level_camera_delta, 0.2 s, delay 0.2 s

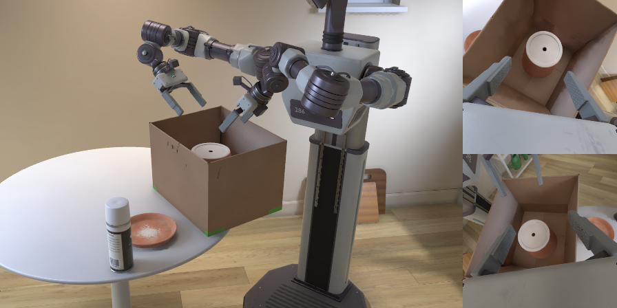R -117 554 1541, 63 62 -47, -59 -1 -81, 104. L 25 587 1486, -50 79 35, 59 3 80, 104. Camera 905, 1 42 91, 100 -3 0

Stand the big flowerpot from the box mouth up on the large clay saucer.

R505522532521500529500 L495503507500500500500
